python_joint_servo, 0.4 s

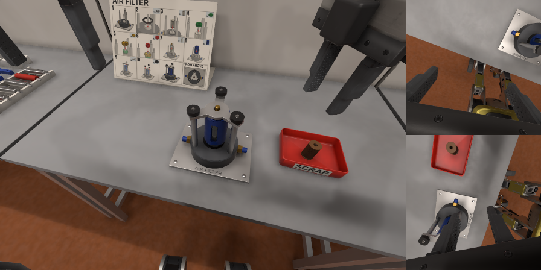R joints 116 45 -84 117 -63 103 -32, 337 -152 272, 0 -1 -100, -95 -31 0, 44. L joints -16 134 43 114 -44 89 -134, 331 229 314, 0 0 -100, 0 -100 0, 110. Torso joints 406. Base. Head 5 50. Camera 117 7 425, 64 6 -77, 9 -100 0
right.servo_j([2.017, 0.780, -1.465, 2.038, -1.094, 1.796, -0.558])
right.gripper.move(0.044)
left.servo_j([-0.272, 2.333, 0.745, 1.989, -0.766, 1.552, -2.336])
left.gripper.move(0.110)
torso.move(0.406)
base.move(0.000, 0.000, 0.000)
head.move(0.086, 0.873)

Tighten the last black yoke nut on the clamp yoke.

right.servo_j([2.002, 0.824, -1.434, 2.058, -1.087, 1.826, -0.847])
head.move(0.086, 0.871)
